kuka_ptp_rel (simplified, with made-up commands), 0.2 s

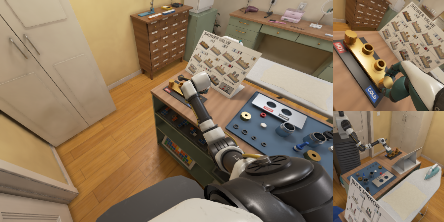R joints 22 22 88 -4 -83 45, 519 -449 67, 1 1 -100, 66 -75 0, 27, tips 15 26 124, 25 68 125, 6 67 125, -10 42 56, -22 42 51. Torso joints 405. Base. Head -25 50. Camera 65 -37 643, 57 -27 -77, -42 -91 0

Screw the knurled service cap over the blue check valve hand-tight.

PTP_REL {A1 6.99, A2 -4.93, A3 -10.62, A4 -12.10, A5 -7.95, A6 18.42}
GRIP(11.9)
